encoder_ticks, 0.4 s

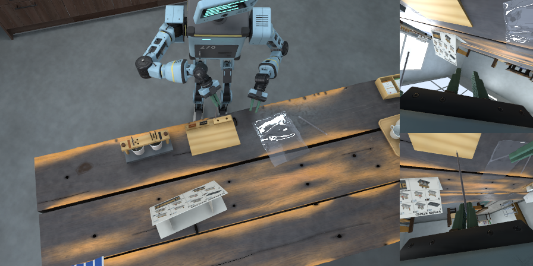R joints 111 30 -80 113 65 -68 49, 513 0 1138, 54 45 -71, -64 77 0, 5. L joints -1 34 -11 133 -1 -30 38, 440 235 931, 93 -27 -23, 24 96 -15, 26. Torso joints 470. Base. Camera 1390 -88 2741, -40 0 -92, -1 100 0
3314,2387,1137,3339,2791,1275,2601,5,2034,2433,1927,3560,2042,1707,2475,26,470,0,0,2048

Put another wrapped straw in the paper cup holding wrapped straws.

3322,2517,1142,3392,2758,1199,2699,0,2028,2519,2013,3569,2179,1546,2560,26,470,0,0,2048
